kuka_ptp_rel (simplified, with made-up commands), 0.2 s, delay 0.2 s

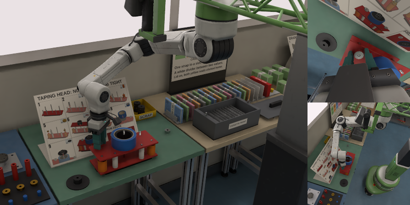R joints -1 78 -114 99 -107 69 -112, 578 326 101, 0 0 -100, 62 -79 0, 36. Torso joints 562. Base. Camera -572 830 931, 74 -49 -46, -54 -84 4

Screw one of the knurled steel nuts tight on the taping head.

PTP_REL {A1 -0.11, A2 0.16, A3 -0.17, A4 0.02, A5 0.08, A6 -0.24, A7 -2.58}
GRIP(0.1)
